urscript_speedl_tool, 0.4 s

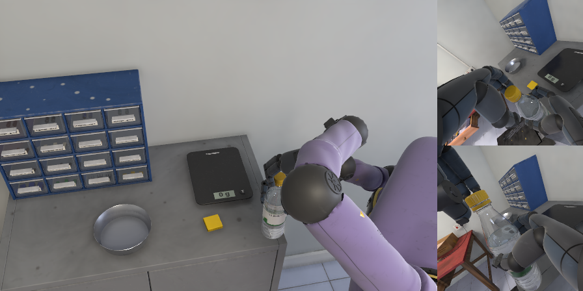R 161 871 725, -52 39 -76, -83 -2 55, 51, tips 22 6 106, 26 72 106, 7 72 106. L 172 771 717, -9 99 6, 99 8 9, 49, tips 10 -9 104, 26 -74 107, 7 -74 107. Camera 997, 1 68 73, 100 -2 0

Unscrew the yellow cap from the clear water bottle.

speedl(in_tool([0.000, 0.000, 0.000, 0.00, 0.00, 0.00]), a=5) # right
rq_move(147) # right
set_thumb([-0.004, -0.002, 0.003]) # right
set_index([0.000, 0.000, 0.000]) # right
set_middle([0.000, -0.002, 0.000]) # right
speedl(in_tool([-0.001, 0.000, 0.000, 0.00, 0.00, 0.00]), a=5) # left
rq_move(91) # left
set_thumb([0.008, -0.003, -0.001]) # left
set_index([0.000, 0.005, 0.001]) # left
set_middle([0.000, 0.008, 0.004]) # left
